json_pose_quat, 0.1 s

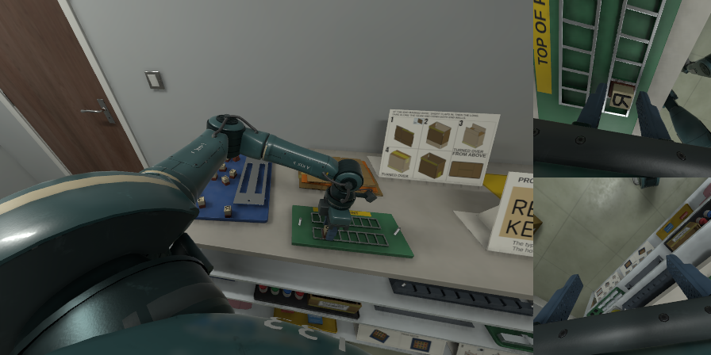R 306 -329 1148, 0 0 -100, 0 100 0, 110. L 462 155 910, 0 0 -100, -80 -60 0, 40. Base. Head 44 38. Camera 91 60 1371, 57 55 -61, 70 -72 0
{"right": {"position": [0.306, -0.329, 1.148], "rotation": [0.000, 0.001, 1.000, 0.000], "gripper": 0.110}, "left": {"position": [0.462, 0.155, 0.910], "rotation": [0.000, -0.895, 0.445, -0.002], "gripper": 0.040}, "base": [0.000, 0.000, 0.000], "head": [0.769, 0.662]}

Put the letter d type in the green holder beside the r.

{"left": {"position": [0.461, 0.164, 0.930]}, "head": [0.766, 0.662]}
